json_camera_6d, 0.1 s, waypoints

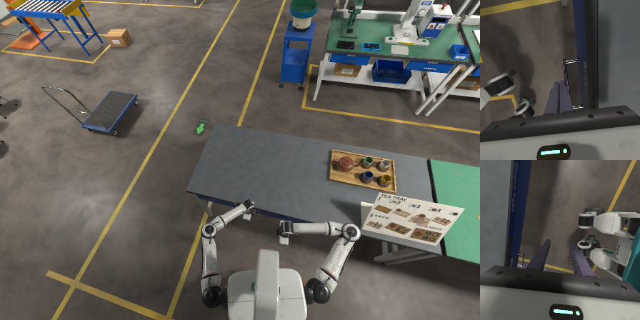R 252 485 1335, 3 51 86, -13 86 -50, 50. L 70 423 1581, 8 52 85, 28 -83 49, 2. Base. Camera 2284, -8 -51 -85
{"right": {"position": [0.252, 0.485, 1.335], "rotation": [0.991, 0.096, -0.094, -0.131, 0.855, -0.502], "gripper": 0.050}, "left": {"position": [0.070, 0.423, 1.581], "rotation": [-0.957, -0.198, 0.211, 0.278, -0.828, 0.487], "gripper": 0.002}, "base": [0.000, 0.000, 0.000]}

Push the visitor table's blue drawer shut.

{"right": {"position": [0.252, 0.484, 1.336], "rotation": [0.990, 0.100, -0.099, -0.136, 0.857, -0.497], "gripper": 0.049}, "left": {"position": [0.070, 0.423, 1.582], "rotation": [-0.958, -0.196, 0.211, 0.276, -0.834, 0.479], "gripper": 0.007}, "base": [0.000, 0.000, 0.000]}
